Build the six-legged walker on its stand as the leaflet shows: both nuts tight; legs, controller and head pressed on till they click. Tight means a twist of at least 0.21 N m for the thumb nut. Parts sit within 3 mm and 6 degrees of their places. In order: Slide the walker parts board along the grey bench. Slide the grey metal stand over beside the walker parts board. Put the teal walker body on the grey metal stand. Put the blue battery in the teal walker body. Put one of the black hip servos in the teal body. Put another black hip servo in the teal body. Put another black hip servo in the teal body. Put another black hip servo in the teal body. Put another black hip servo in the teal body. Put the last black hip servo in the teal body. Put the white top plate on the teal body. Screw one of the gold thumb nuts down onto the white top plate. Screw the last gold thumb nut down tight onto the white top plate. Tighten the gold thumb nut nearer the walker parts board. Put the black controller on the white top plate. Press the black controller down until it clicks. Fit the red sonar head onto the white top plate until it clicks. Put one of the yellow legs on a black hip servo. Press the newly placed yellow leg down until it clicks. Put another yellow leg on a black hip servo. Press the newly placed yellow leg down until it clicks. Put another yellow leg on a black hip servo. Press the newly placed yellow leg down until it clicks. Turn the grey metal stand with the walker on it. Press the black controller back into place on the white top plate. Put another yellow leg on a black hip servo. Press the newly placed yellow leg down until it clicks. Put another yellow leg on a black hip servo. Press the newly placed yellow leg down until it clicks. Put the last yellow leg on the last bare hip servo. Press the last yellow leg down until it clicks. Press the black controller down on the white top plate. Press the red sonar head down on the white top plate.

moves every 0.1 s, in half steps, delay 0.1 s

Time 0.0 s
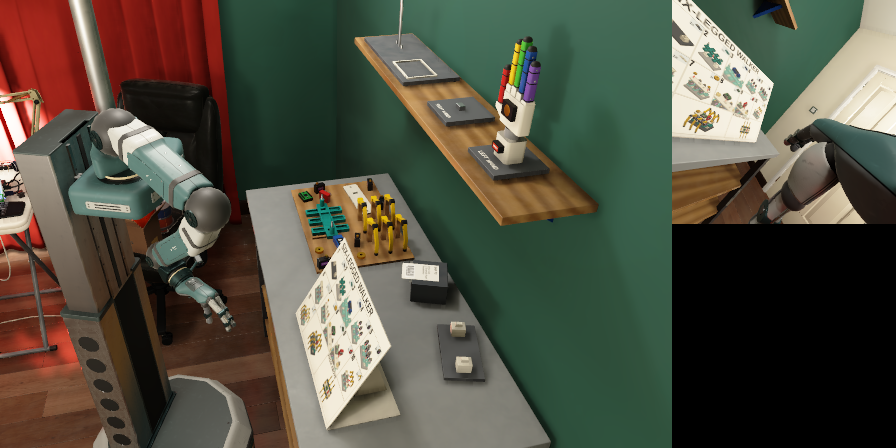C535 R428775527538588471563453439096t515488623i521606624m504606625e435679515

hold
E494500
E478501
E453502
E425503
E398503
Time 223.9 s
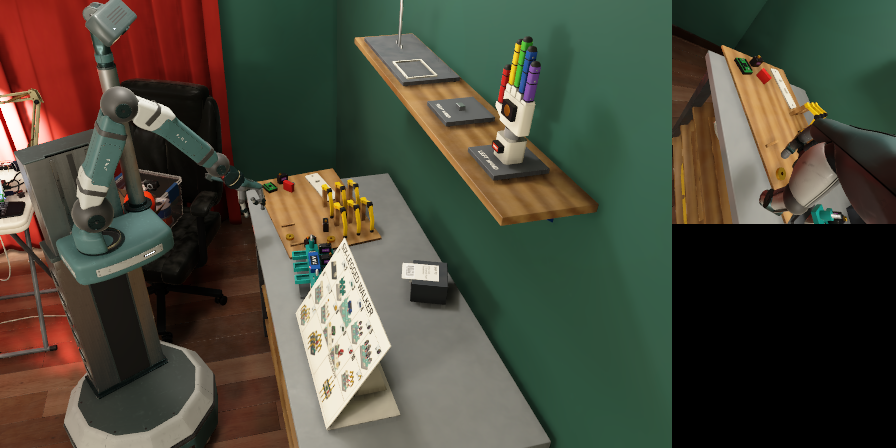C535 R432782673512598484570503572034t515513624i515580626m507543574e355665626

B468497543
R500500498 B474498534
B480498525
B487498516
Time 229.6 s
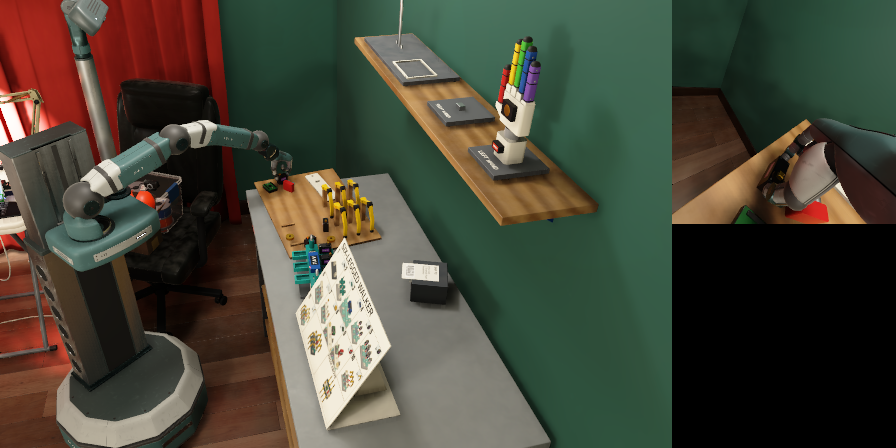C535 R450803762495600507579500561021t515521624i515570625m507543567e373721680

R500500500494490497500t501510498i502491498m500500497
R498500502491484494500t500507499i501493499m500501498
R498502502490480490500t500506499i501494499
R498502502490478488500t500504499i501495499m500501501
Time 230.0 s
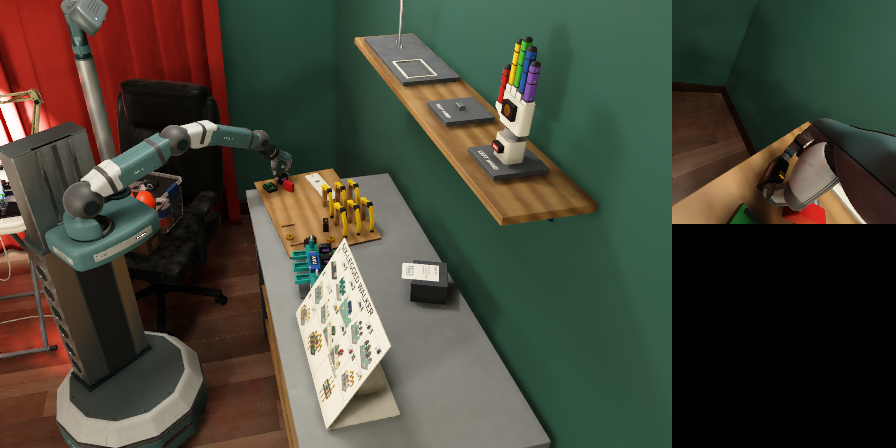C535 R450803762497600503575500566021t516521624i515571625m507544564e373722680

R498502502488476488500i501496499m500500502
R498502502488478488500t500503500m500500503
R496502501492480490500i500497500m500500503
R496500501493486493500t500503500m500500503
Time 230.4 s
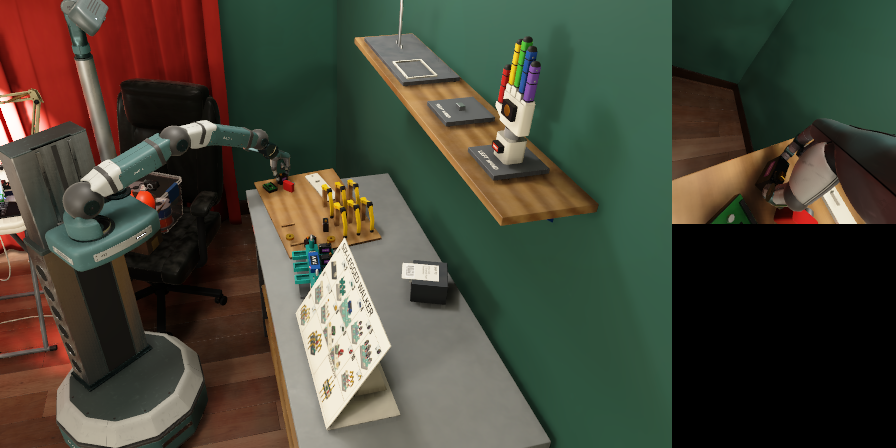C535 R450803762506600495563500578023t515520624i516571625m507544565e372722681

R498502502495490495500m500499503
R500502500497494495500
Rm500500502
R500500500500500500500t500502500
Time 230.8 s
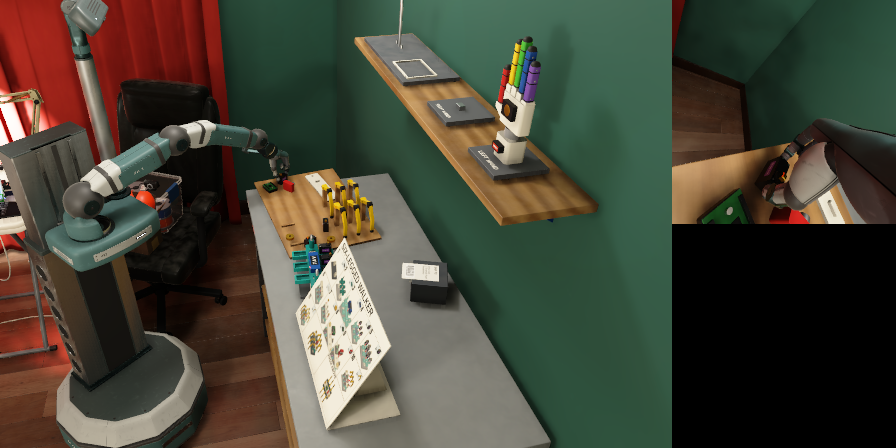C535 R450803762512599492556500583023t515520624i515572626m507543569e372722681

hold
Ri500497500
Rt500505499i500496499m500500501
Rt500511498i501490498m499500500
Rt501518496i502483496m500500498
R498490500t502521495i503480495m500500497
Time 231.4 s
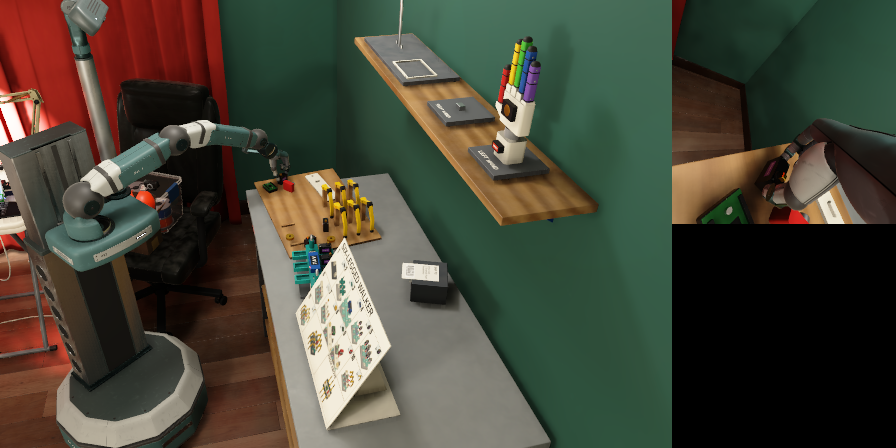C535 R450803762512599492556500583022t515521624i515571625m506544570e372722681

R498478500m500500497
R500460500t501521495m500500497
R500444500m500500497
R500426500m500500497
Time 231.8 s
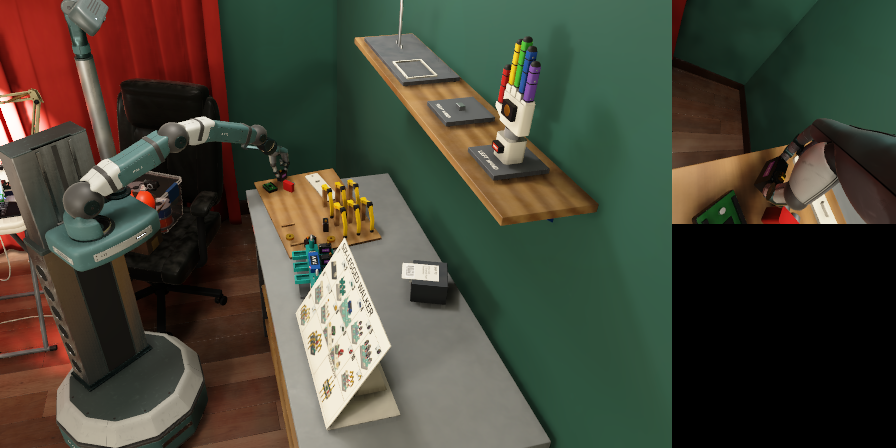C535 R450797762512599492556500583021t515521624i516571626m506544566e371720680

R501414496
R503408484500502500500t502521495i502480494m500501498
R506412467500504500500
R512440437500510502500
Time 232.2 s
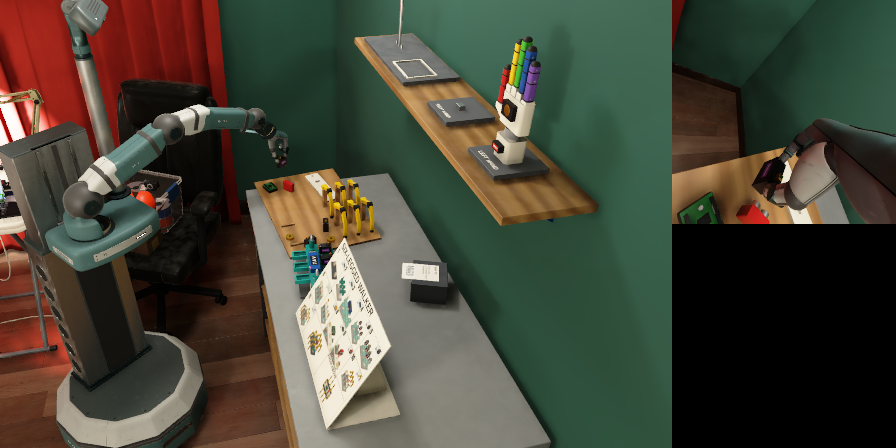C535 R451779760512599492557500582021t515521624i516570625m506544563e369711678

R518470408500514502500
R521490392502516502500
R519496390502518502500
R521498390500518502500
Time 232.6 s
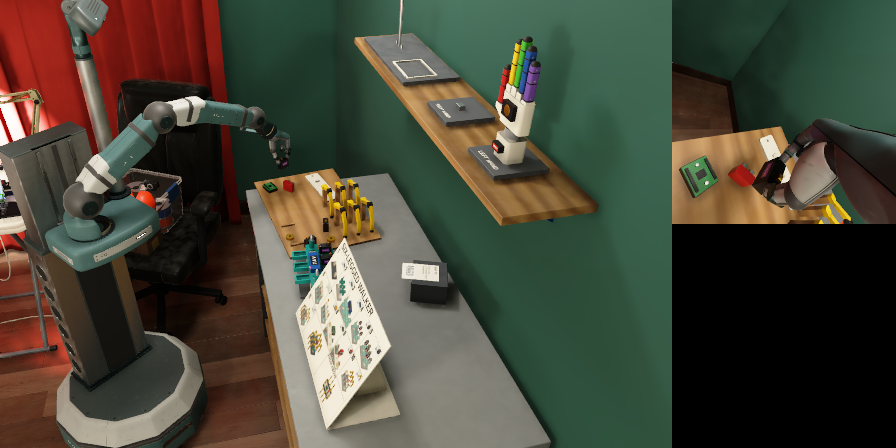C535 R454773741510599492565499576021t515521624i515570625m506545563e368696668

R524498388500516502500
R524500388500518500500
R522500388500518500500
R522500388500520502500
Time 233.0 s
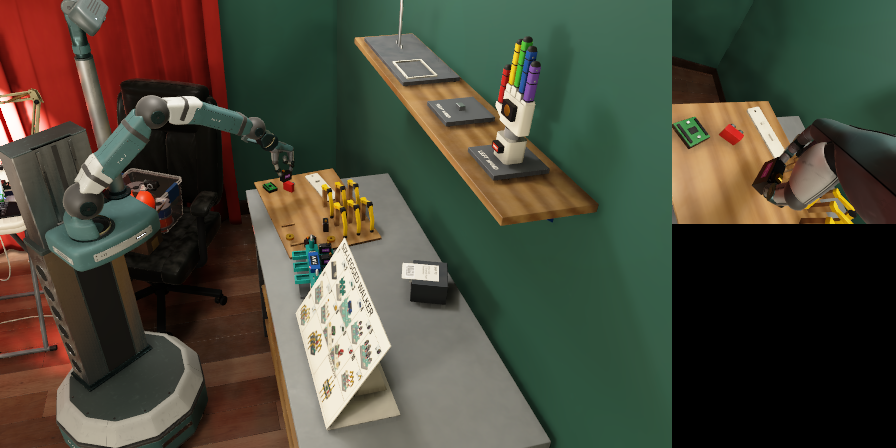C535 R458773717509599492575499566021t515521624i515570625m506545563e367687657

R522500388500520502500
R524498388500520502500
R522498388500520502500t503521495
R522498388500520500500
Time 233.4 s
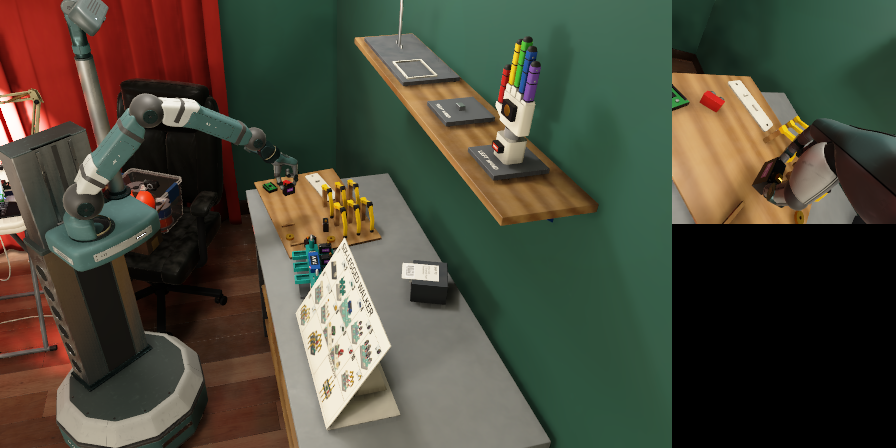C535 R463773694506599491584500555021t515521624i515570625m506545563e366681648

R524500387500522500500
R524500387502522500500
R522500386500522500500
R522498388500522500500
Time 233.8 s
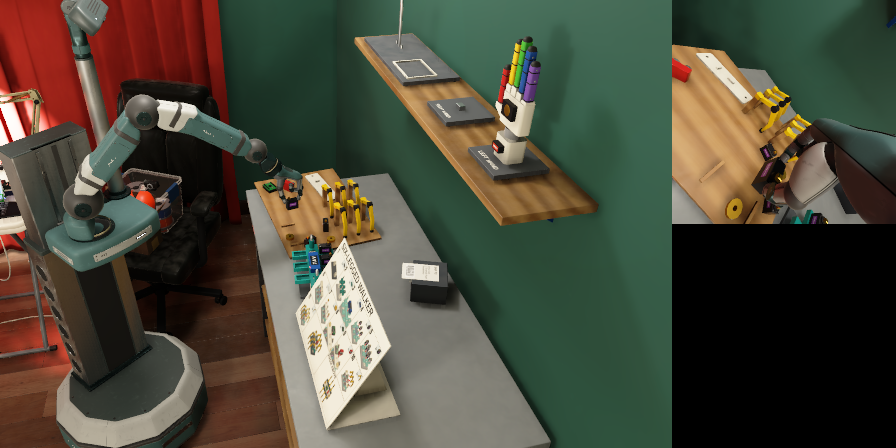C535 R467774671504600492591499540021t516521624i515570625m506545563e366678639

R522500388500522502500
R522500386500522502500
R520500386500522500500
R519508390500520500500
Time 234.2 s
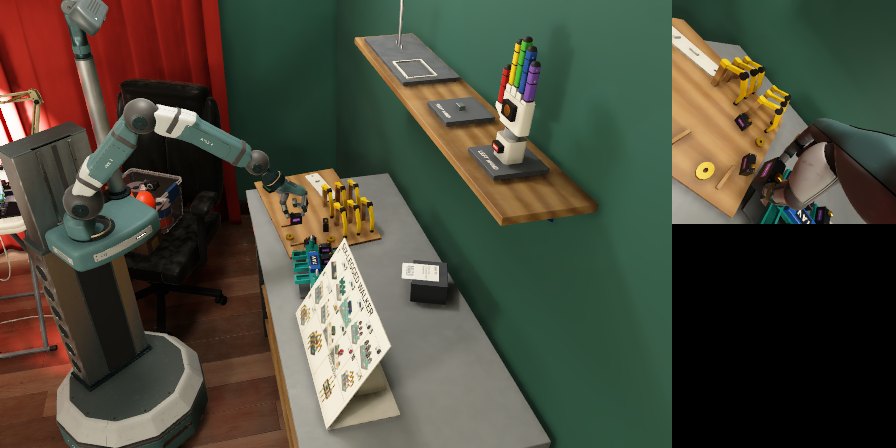C535 R472773648502600492597500525021t516521624i515570625m506545563e367677631

R518520398500518500500
R513544431500512500500
R506562469500506498500
R500560490
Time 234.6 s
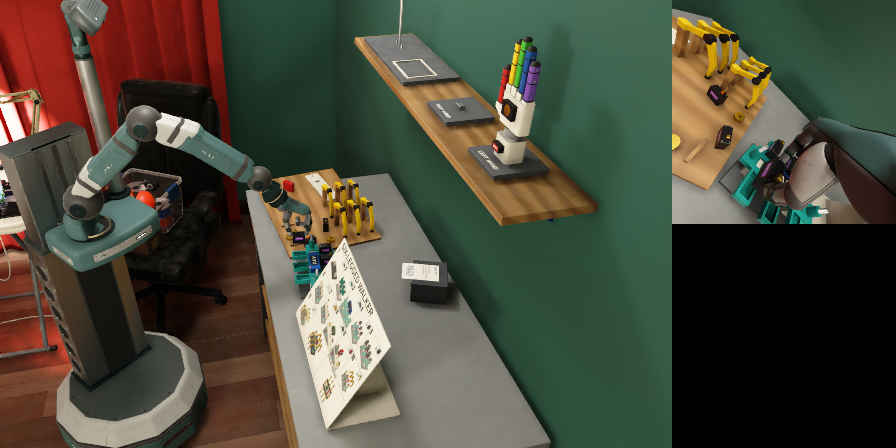C535 R475780631501600492599500514021t516521624i515570625m506545563e371680625

R499544496
R500522498500500500500
hold
hold
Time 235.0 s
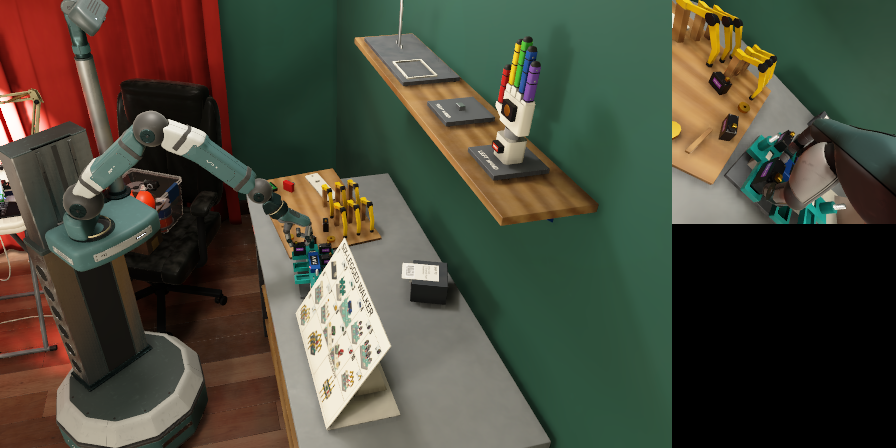C535 R475788630501600492599500514021t516521624i515570625m506545563e375684624

R498498500
hold
hold
hold
R504496501498496512500
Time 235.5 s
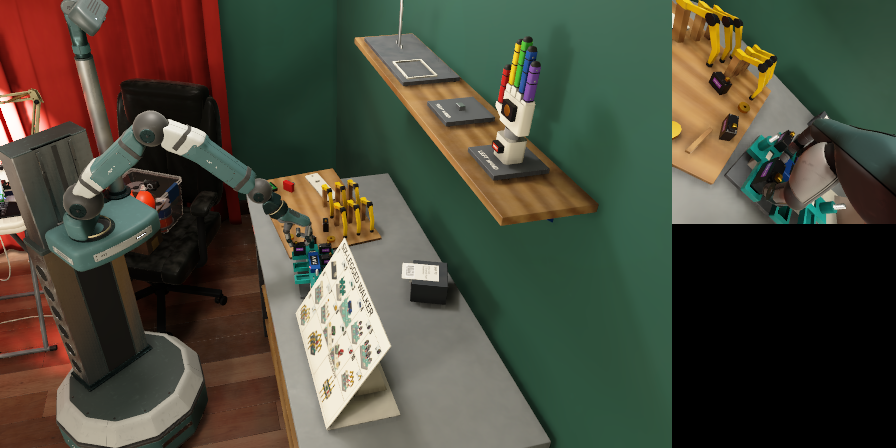C535 R475788630501600492599500514021t516521624i515570625m506545563e375684624

R506494501496494522500
R504502501497496516500
R500510500
R500508500
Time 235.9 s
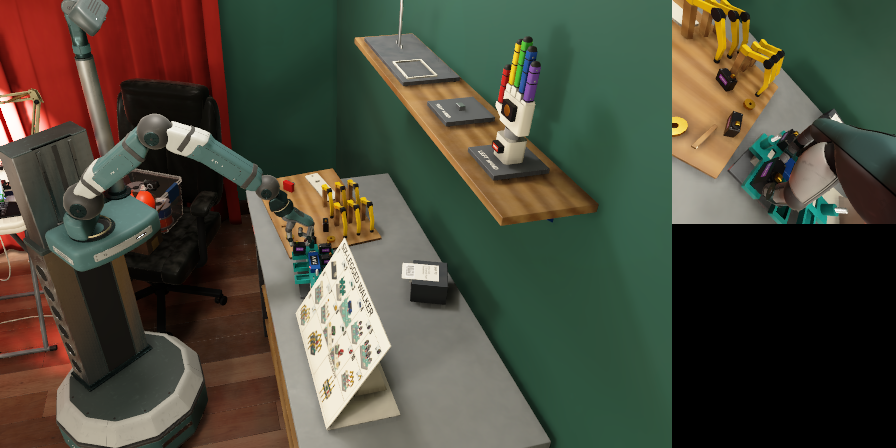C535 R475788630492599490598510516021t516521624i515570625m506545563e377686624

R500506498
R501504496
R501500494500502500500
R505500495
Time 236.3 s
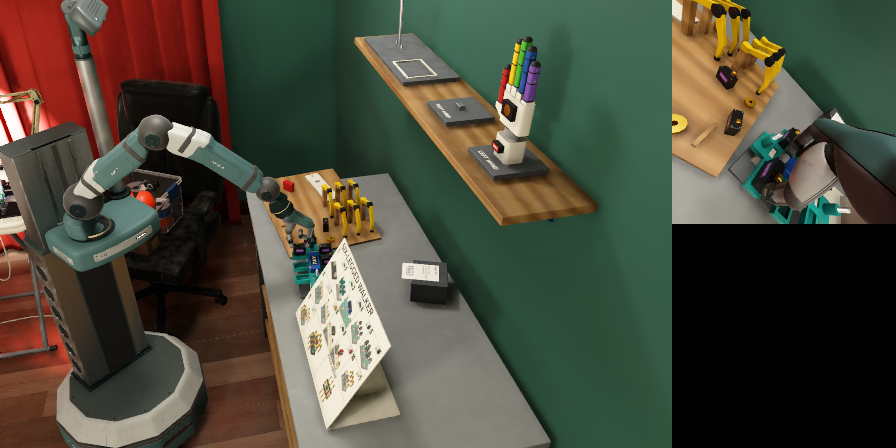C535 R475789630492599490598510516021t516521624i515570625m506545563e377687624

R506500499
R502502500499500494500
R494502501501500486500
R490502500501500486500
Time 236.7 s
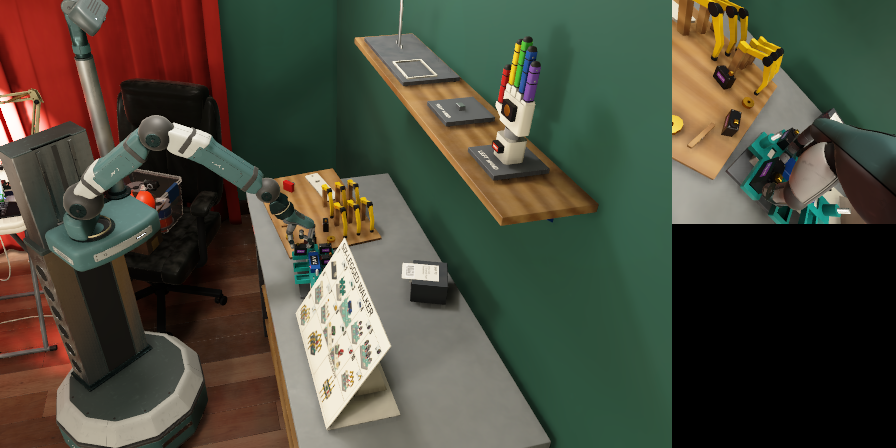C535 R476790629495599490599507516021t516521624i515570625m506545563e378687624

R492504500500500488500
R494508501
R496508499
R498506500
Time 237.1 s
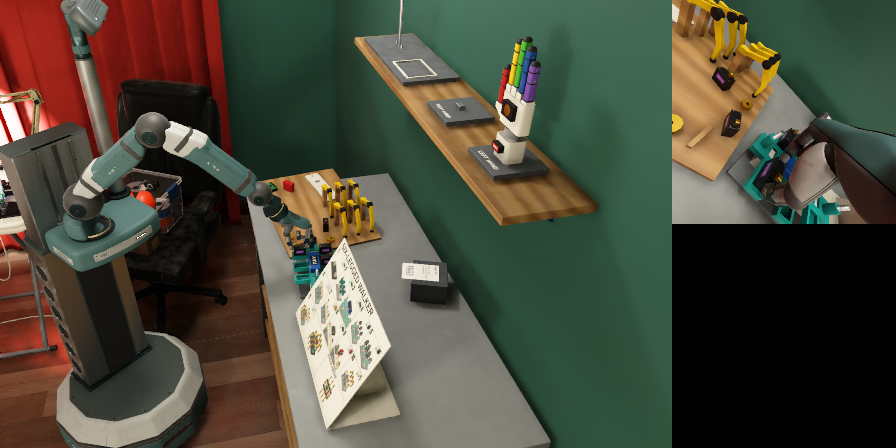C535 R475791630502600491599500516021t516521624i515570625m506545563e376685624

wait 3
Rt500511498i501490498
Rt500499500i500499500
Rt500498500i500502500
R500502498t500496500i500504500
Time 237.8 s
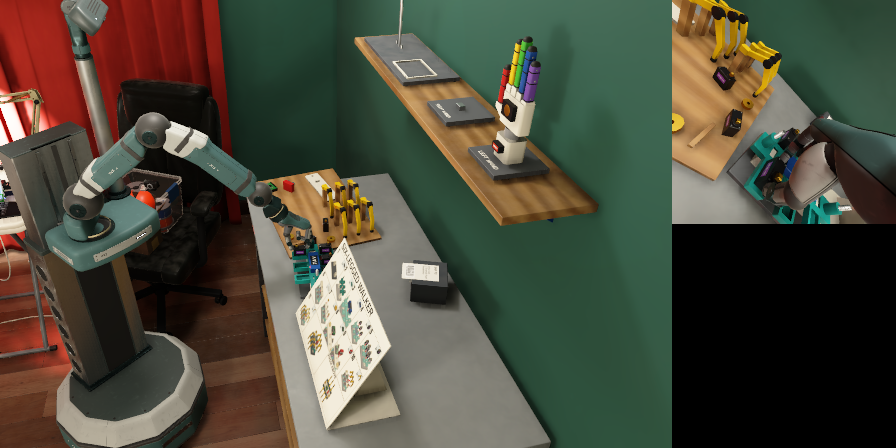C535 R475791630502600491599500516022t516521624i515571625m506545563e376685624

Rt500494500i500506500m500499503
Rt499495500i500506500m500500506
Rt499498500i500503500m500500506
Rm500500506
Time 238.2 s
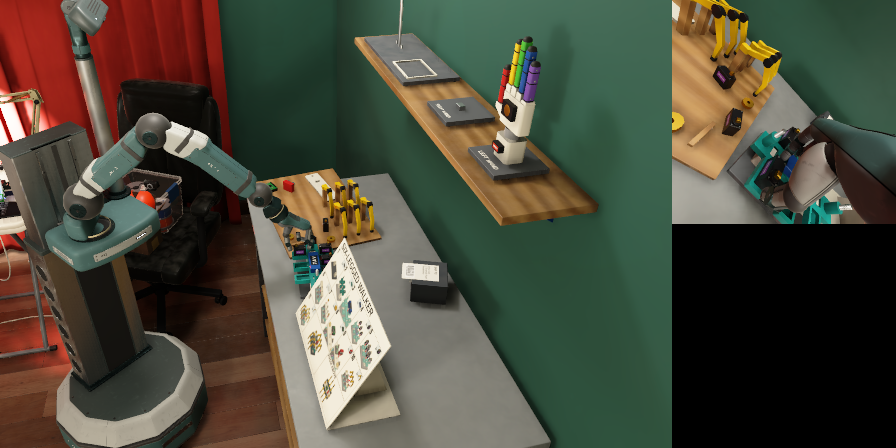C535 R475792629501600491599500516031t516515624i515578625m506544566e376685624

R500490500m500499505
R500472500m500499504
R500452502t500498500i500502500
R500436502500498500500
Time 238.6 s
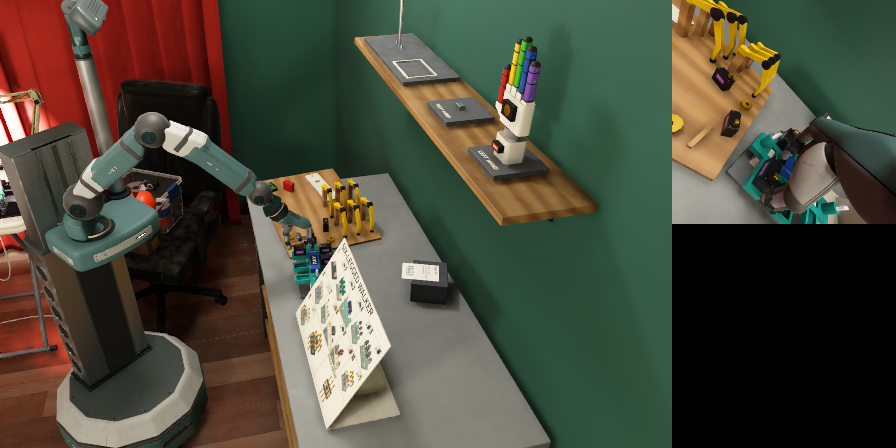C535 R475789629502600491599500516031t515515624i515579625m506543573e375684624

R491442525496492497500t500498500m500500501
R478464561493480495500
R468484590491470494500
R466496599489466494500
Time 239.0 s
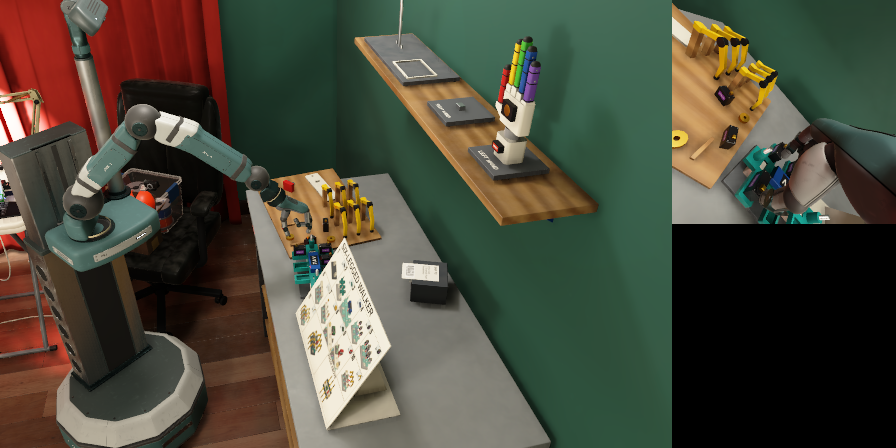C535 R473778635505599488597498523033t515513624i515580625m506543574e369679626

R466500601489466492500
R466500603489466492500
R465500605489466492500
R464502603489466492500
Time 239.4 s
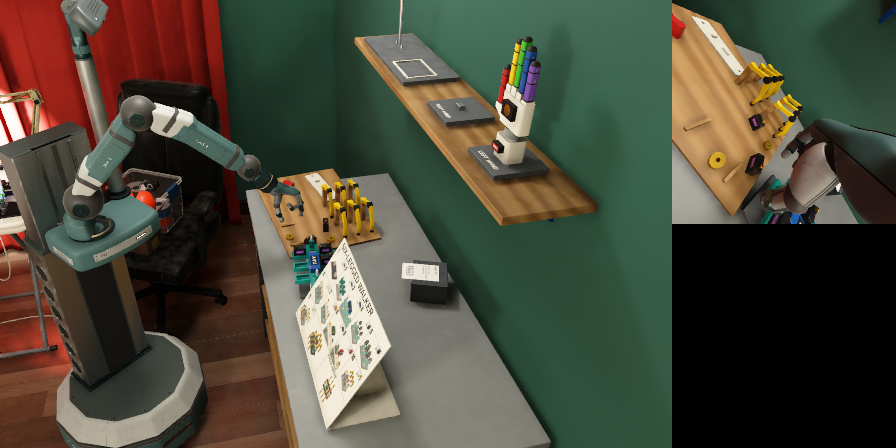C535 R466777656514597482588496547034t515513624i515580625m506543574e365676633

R464502603492466490500
R464500603492468490500
R463500605492466490500
R461500605492466488500
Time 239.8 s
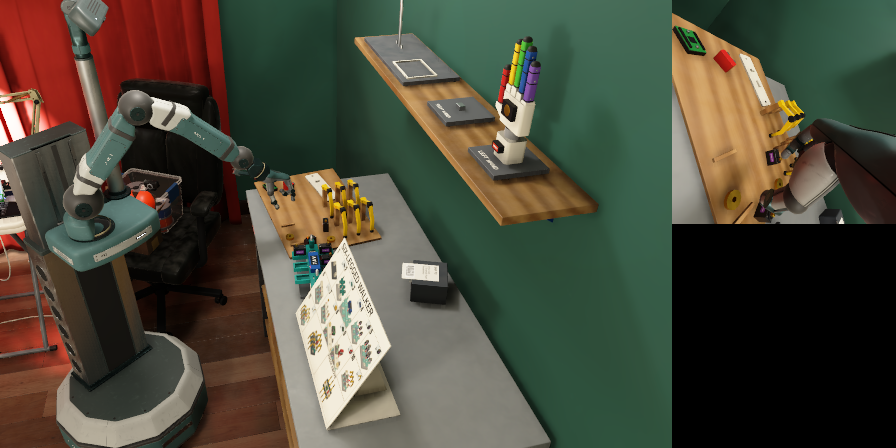C535 R459778677526595480573494568034t515513624i515580625m506543574e361675641

R461502605492466488500
R461502605492468488500
R461502605492468488500
R461500605492468486500
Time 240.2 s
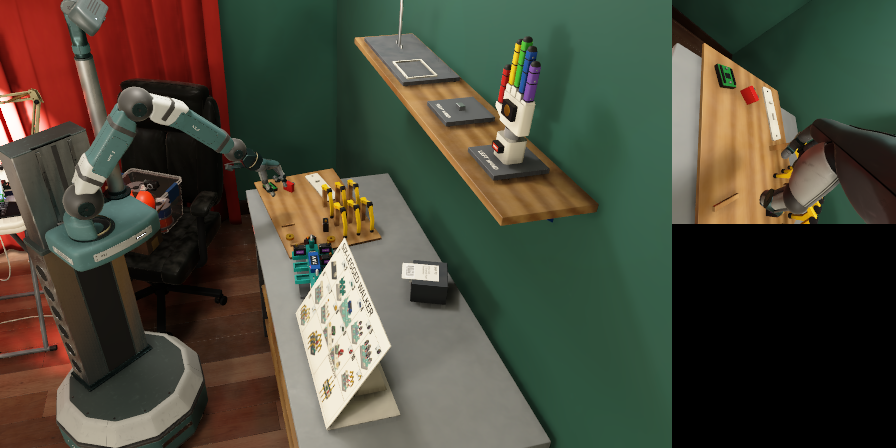C535 R452778699539590482554494584034t515513624i515580625m506543574e359676648

R461500605492468486500
R461500605492468486500
R461502605494470487500
R461500605495470485500
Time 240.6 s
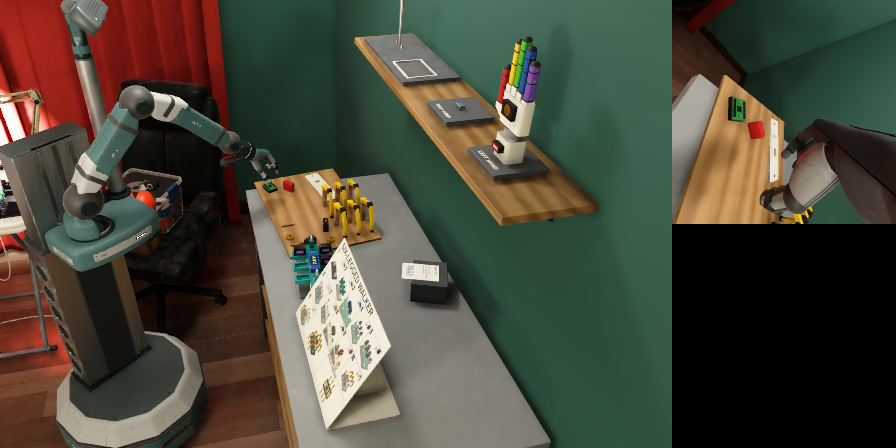C535 R445778721551585487532496595034t515513624i515580625m506543574e357678656

R462502603495470485500
R462502601495472485500
R464502593497474485500
R468500583496478487500
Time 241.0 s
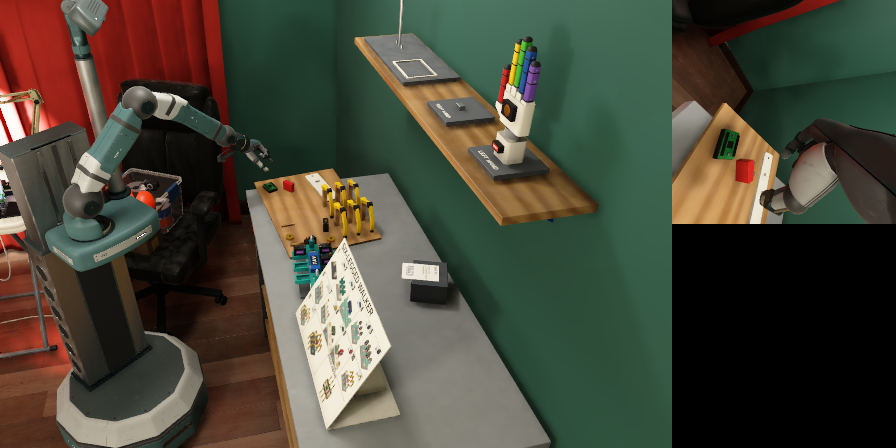C535 R438778743562578496510498599034t515513624i515580625m506543574e356683665

R473500568498482489500
R478500549498486491500
R486498530
R493500515500496498500
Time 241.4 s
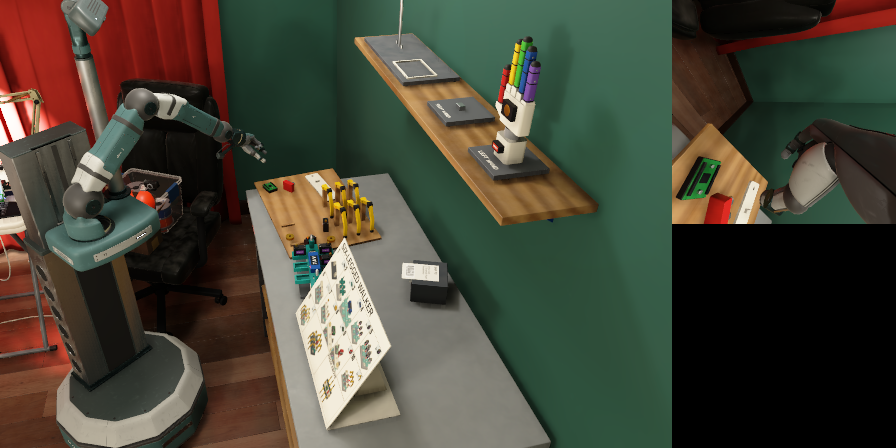C535 R433778757568573503496500600034t515513624i515580625m506543574e355687671

R497500506
hold
hold
hold
B501500499
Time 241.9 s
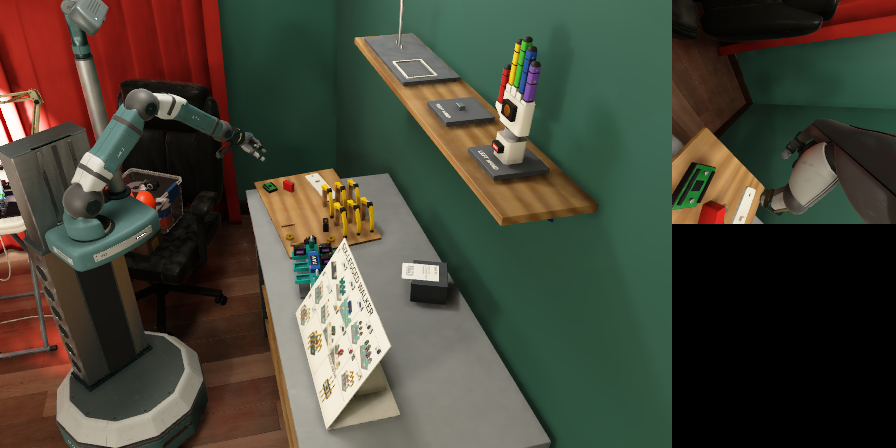C535 R432778759569572504494500600034t515513624i515580625m506543574e354687672

B508500491
B520500477
R505500495 B534499460
R505500493 B546498446
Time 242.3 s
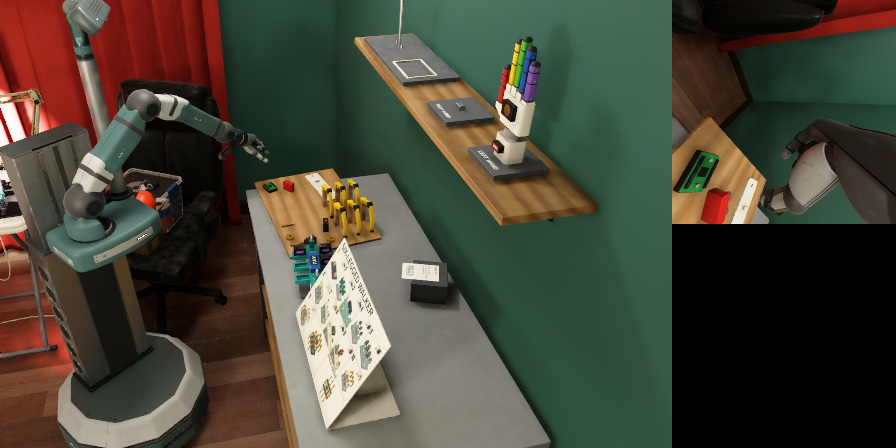C535 R438778753569572502497500600034t515513624i515580625m506543574e358687668

R502500496 B555497437
B559496432
B559496432
R498498500500500500500 B556497437
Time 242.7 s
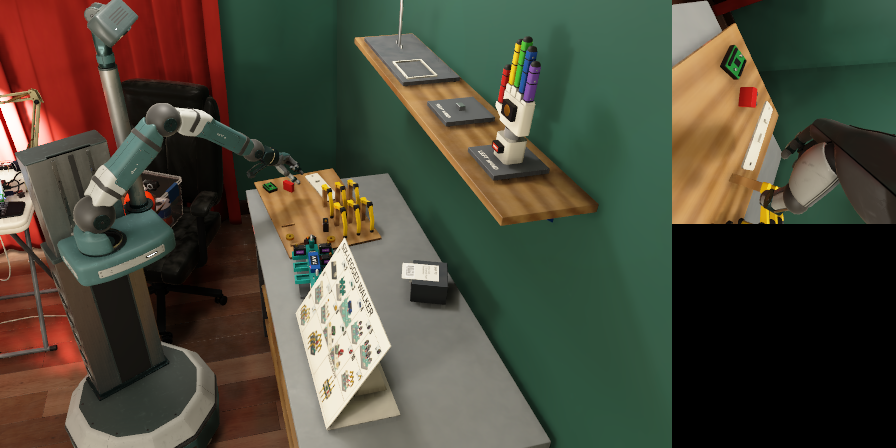C535 R475778710568572489516500599034t515513624i515580625m506543574e380687642

B549497446
B538498456
B525499473
R497498505500500500500 B512500491
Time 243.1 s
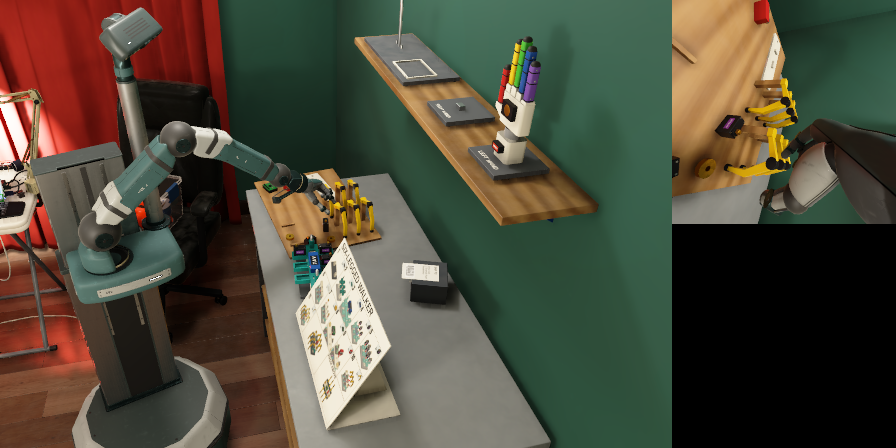C535 R501778665565572478532500595034t515513624i515580625m506543574e396687614

R495500507 B510500507
B519500523
R501500496 B534501539
B546502554
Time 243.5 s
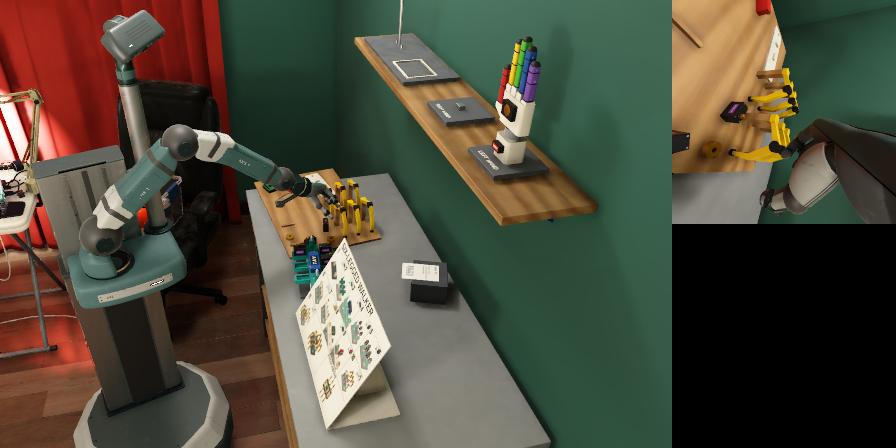C535 R502778663566572479531500595034t515513624i515580625m506543574e398687609

R500500502 B555503564
R498500502 B559503568
B560504568
B556503564
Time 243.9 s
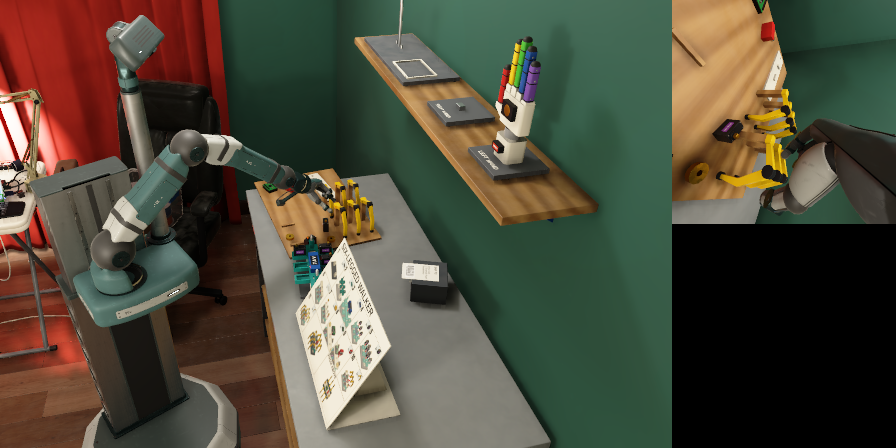C535 R499778672568572491514500599034t515513624i515580625m506543574e407687601

B549503556
B539502544
B525501528
R500498500 B511500511
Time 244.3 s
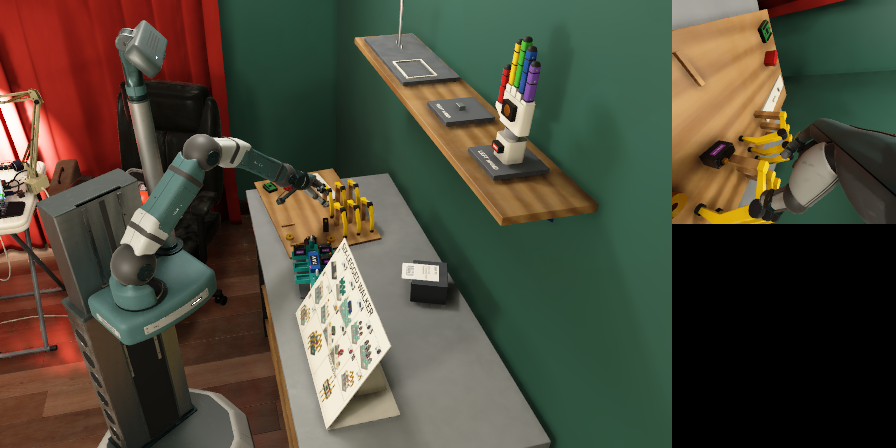C535 R495778681569573503496500600034t515513624i515580625m506543574e415687596

R500498500
R500500500
hold
hold
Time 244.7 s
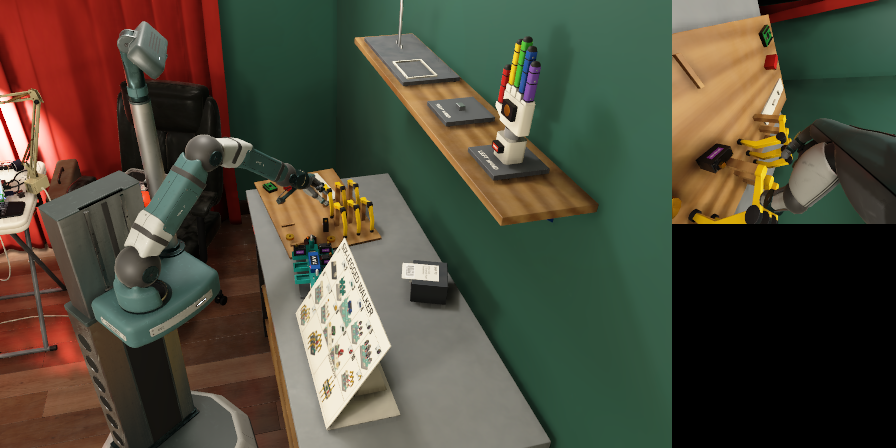C535 R495778682569572504495500600034t515513624i515580625m506543574e417687595

hold
hold
R500518500
R498540502
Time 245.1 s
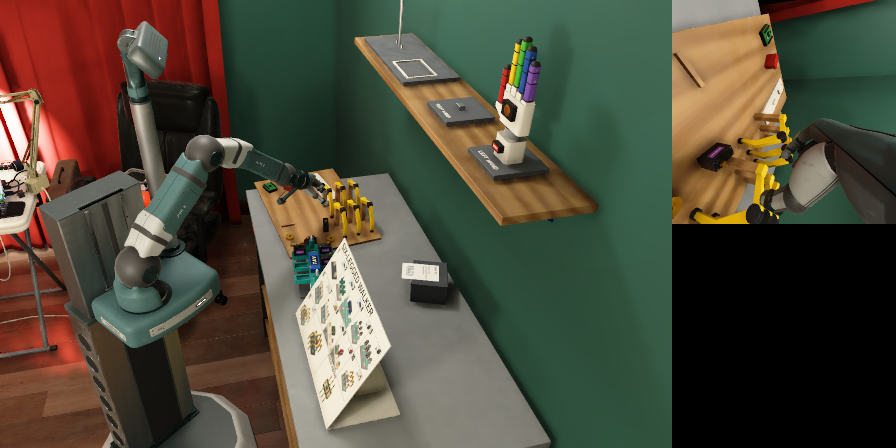C535 R495778682569572504495500600034t515513624i515580625m506543574e417687595

R498558502
R498564500
R500556498
R500542500
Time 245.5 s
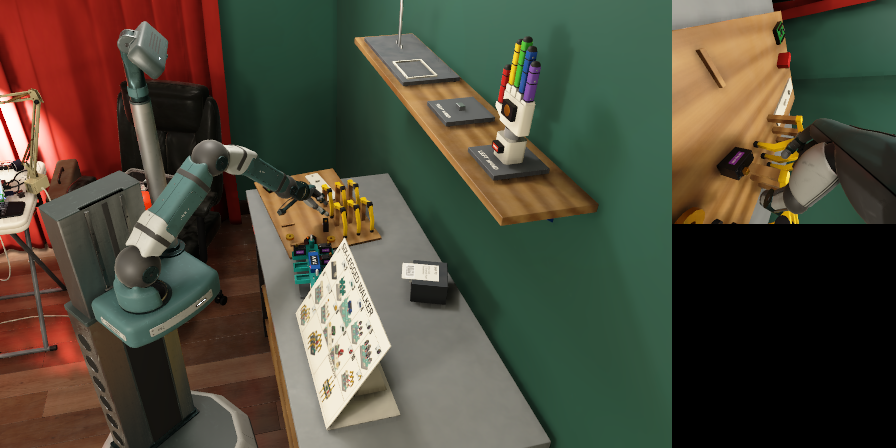C535 R495790682569573504495500600034t515513624i515580625m506543574e420693598

R498522500
R498508500
hold
hold
hold
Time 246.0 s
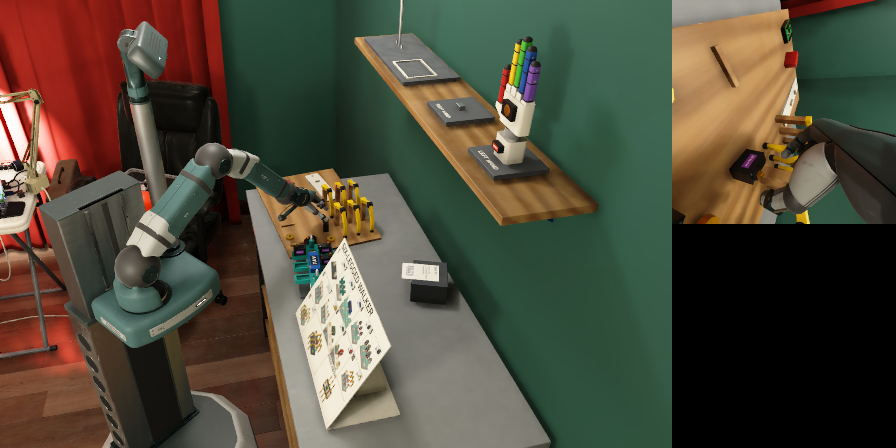C535 R495795682569572504495500600034t515513624i515580625m506543574e421696600

R498510498500498498500
R497524495501498496500
R498532498501498496500
R500530498
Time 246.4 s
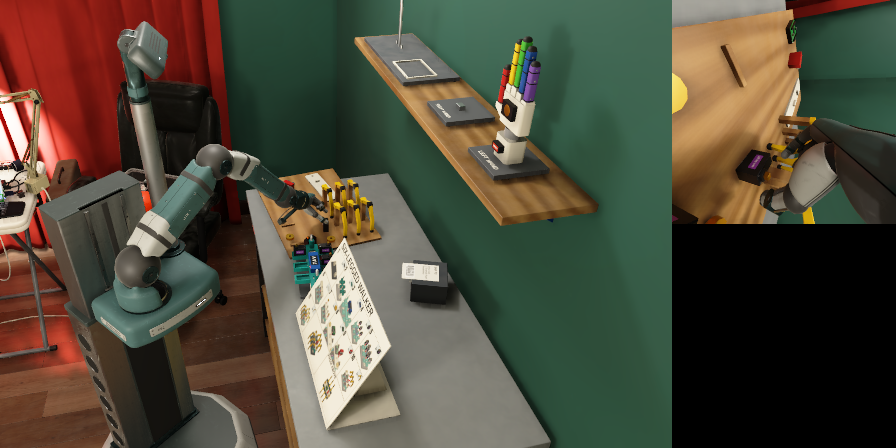C535 R495798682570571505494500600034t515513624i515580625m506543574e421697601

R498526498
R498520500
R500514500
hold
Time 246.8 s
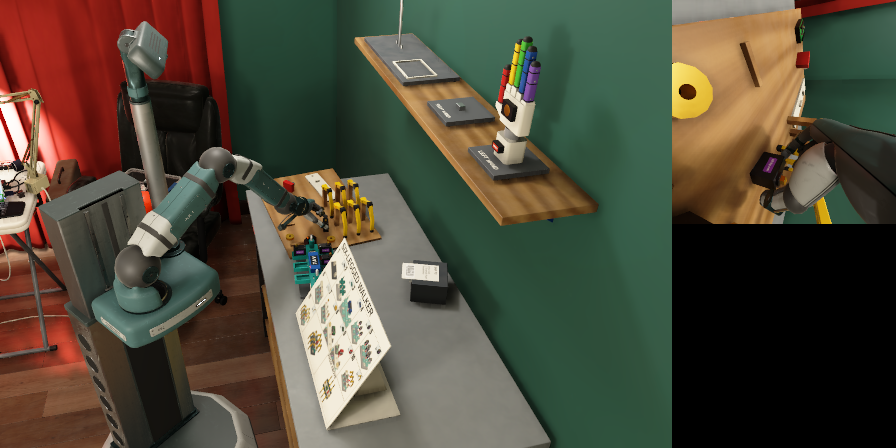C535 R494803682570571505493500600034t515513624i515580625m506543574e423700602

hold
R498498500t500506500i500495500
hold
Ri500495500
Rt500504500i500495500
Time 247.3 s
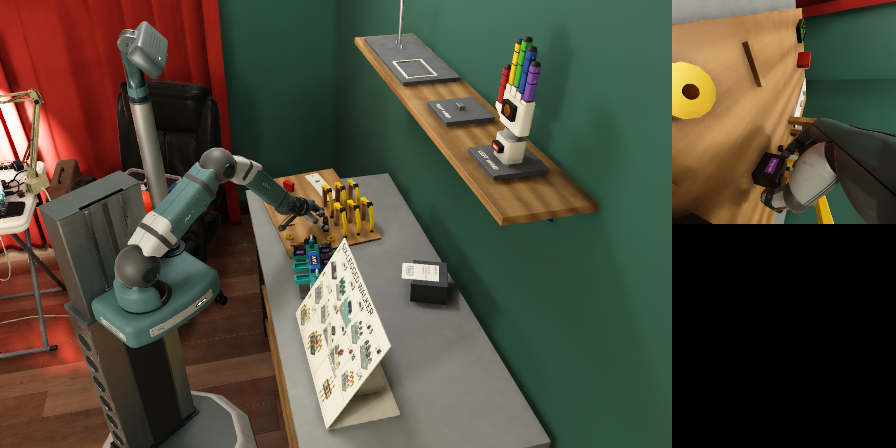C535 R495803682570571505493500600028t515517624i515577625m506543574e423701602

Rt500504500i500495500
Rt500504500i500495500
Rt500501500i500498500
Rt501507498i501492498m500500499
Rt501515496i502485496m500500497
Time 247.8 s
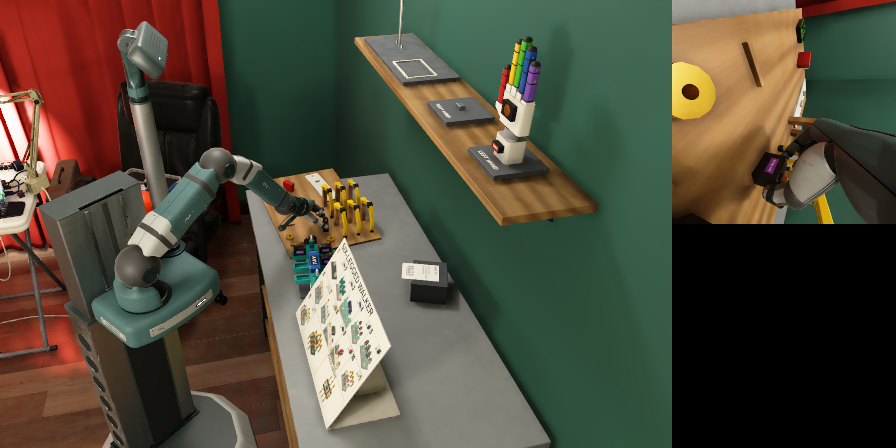C535 R495803682570571505493500600022t515521624i515571625m506543574e423701602

Rt501520495i502481495
Rm500500497
Ri502481495m500500497
Rm500500497
Rm500500497
hold
R500498500m500500497
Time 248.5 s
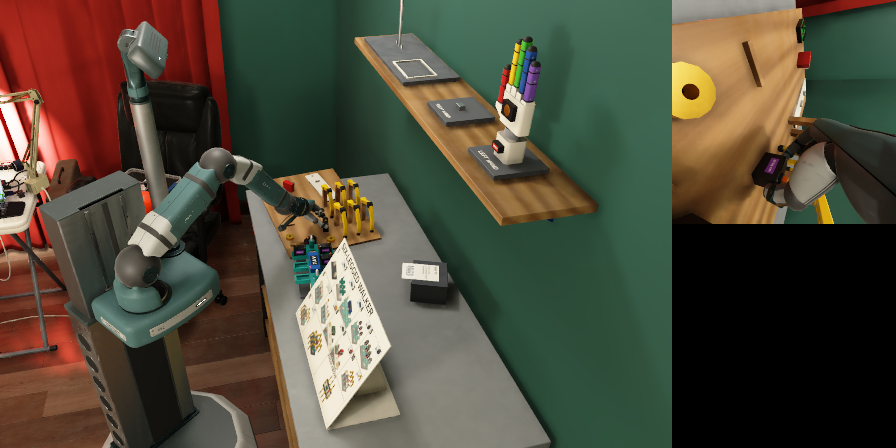C535 R495803682570571505493500600021t515521624i515571625m506543568e423701602

R500490500
R500480500m500500497
R500466498
R500452498
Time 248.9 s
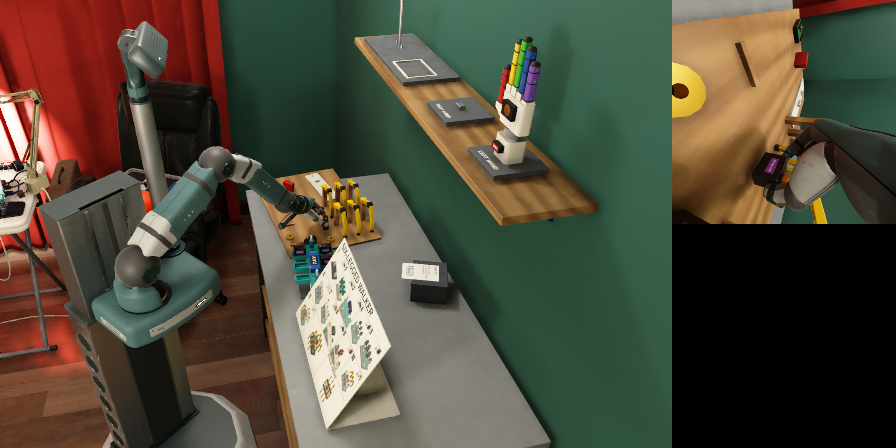C535 R495801682570571505493500600021t515521624i515571625m506543565e422700602

R500436500m500501499
R498424500
R498418500
R497418493
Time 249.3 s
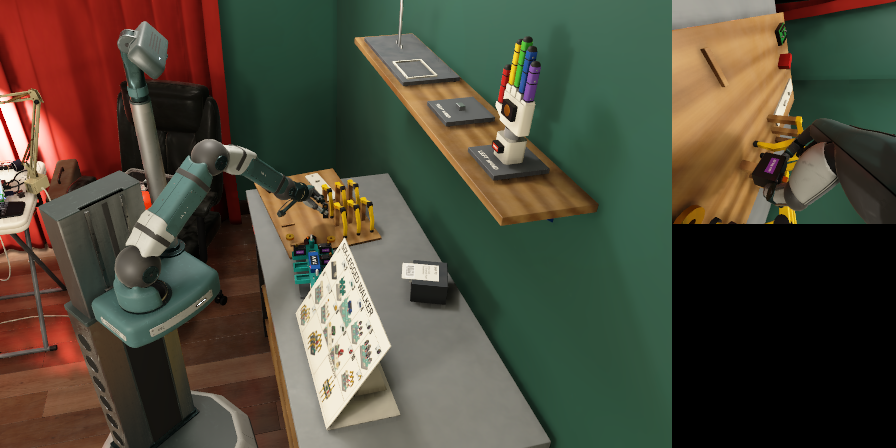C535 R494786682571571505493500600021t515521624i515571625m506544563e419692598

R483436470
R471462450500502500500
R474508454
R485548473
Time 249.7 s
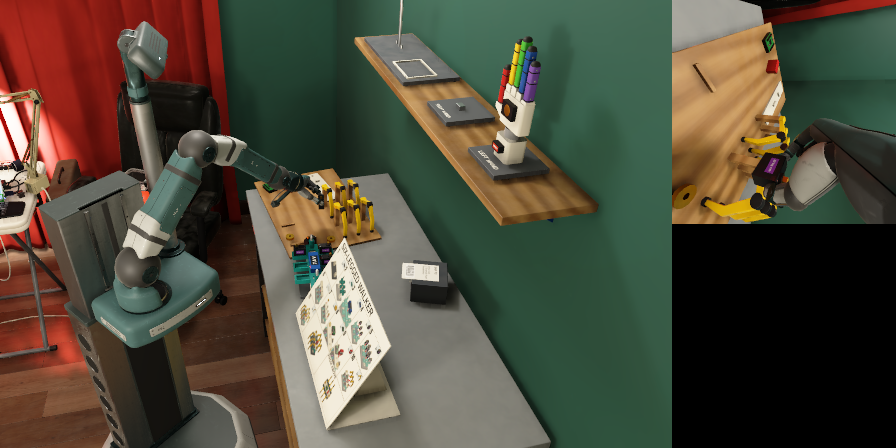C535 R490775675571571505494499600021t515521624i515571625m506544563e414682591

R496568489
R499566496
R498562498
R500562500
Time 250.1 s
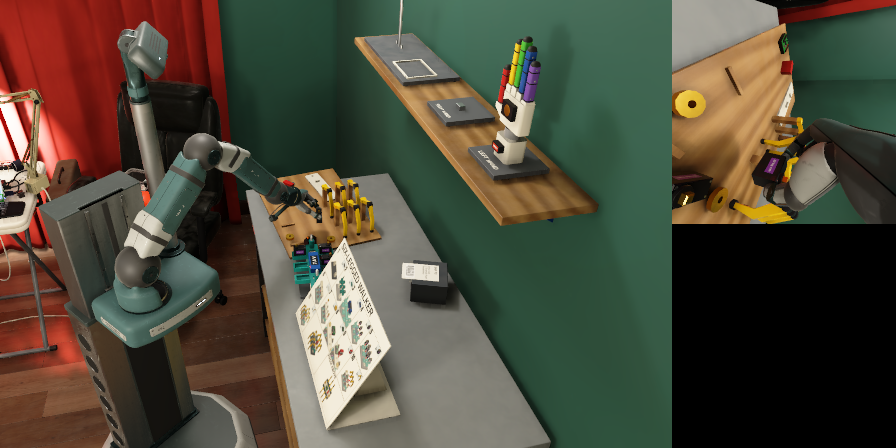C535 R489789672571571504494500600021t515521624i515571625m506544563e416685593

R500562500
R500556500
R498544500
R498530500
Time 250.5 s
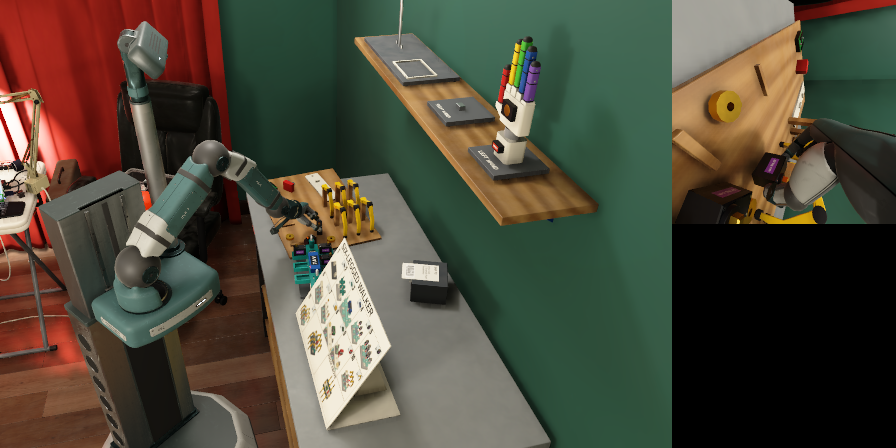C535 R489801673571571504494500600021t515521624i515571625m506544563e420693598

R498516500
hold
hold
R500502500499502506500t502517497i503484497m500501499
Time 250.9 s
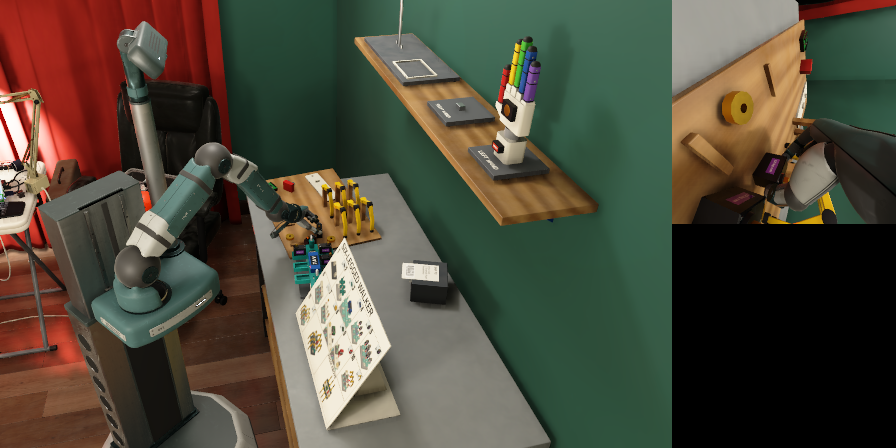C535 R489804673571570504494499600021t514521624i514571625m506544563e421695599

R502500500498506512500t502512498i502488498
R502498500499510518500t502509499i502491499
R504498501500514522500t502507499i501493499
R504498501501518527500t501506499i501495499m500500501
